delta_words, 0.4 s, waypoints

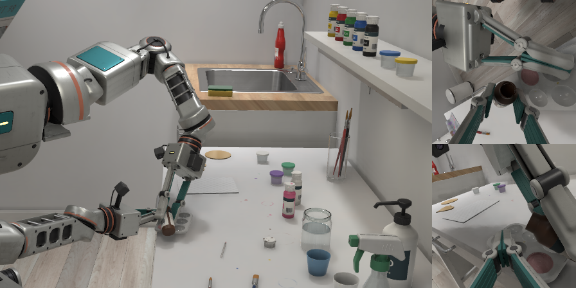R -120 645 1443, 71 18 68, 70 0 -72, 0. L -108 614 1363, -26 76 -60, 62 61 50, 31. Camera 672, 1 30 95, 100 -2 0

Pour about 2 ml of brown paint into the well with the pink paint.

R down 3 tipaway 0 open 1 L down 2 tipnear 3 cw 5 tipright 4 close 31
